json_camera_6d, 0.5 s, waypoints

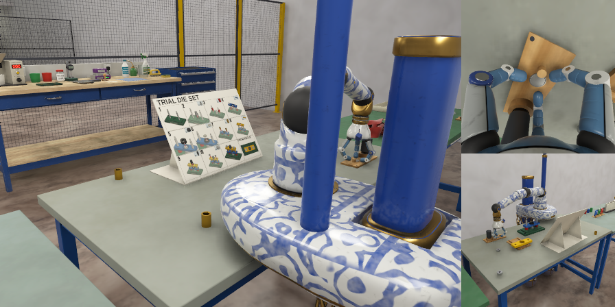R 491 26 1379, -1 96 29, -64 -23 73, 40, tips 0 -28 133, 24 14 132, -24 14 133. Base. Camera 442, 1 -95 -30
{"arm": {"position": [0.491, 0.026, 1.379], "rotation": [-0.767, 0.177, -0.617, -0.641, -0.231, 0.732], "gripper": 0.040, "thumb": [0.000, -0.028, 0.133], "index": [0.024, 0.014, 0.132], "middle": [-0.024, 0.014, 0.133]}, "base": [0.000, 0.000, 0.000]}

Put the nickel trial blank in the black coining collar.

{"arm": {"position": [0.491, 0.030, 1.380], "rotation": [-0.767, 0.179, -0.616, -0.641, -0.231, 0.732], "gripper": 0.035, "thumb": [0.000, -0.024, 0.133], "index": [0.021, 0.012, 0.133], "middle": [-0.021, 0.013, 0.133]}, "base": [0.000, 0.000, 0.000]}
